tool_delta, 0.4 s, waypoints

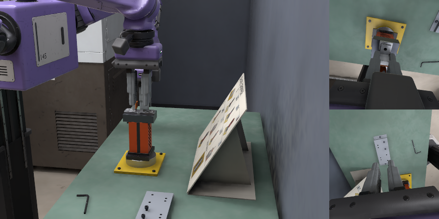R -55 260 868, 0 100 0, -99 0 16, 19. L -60 384 1224, 0 100 0, -17 0 -99, 19. Base. Camera 593, 0 31 95, 100 0 0

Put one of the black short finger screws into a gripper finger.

R498500507500500499500 L500500494500500500515 B500500500
